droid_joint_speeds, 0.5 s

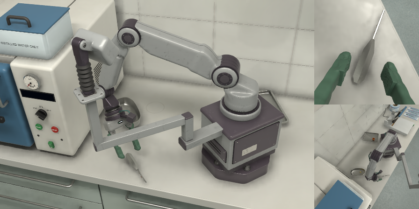R joints -50 64 96 28 48 19, 172 319 55, -51 -6 -86, -12 99 0, 48. Camera -782 659 1038, 71 -34 -62, -47 -88 -5

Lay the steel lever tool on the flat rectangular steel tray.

[-0.03, 0.12, 0.01, 0.08, -0.11, -0.07, 0.52]
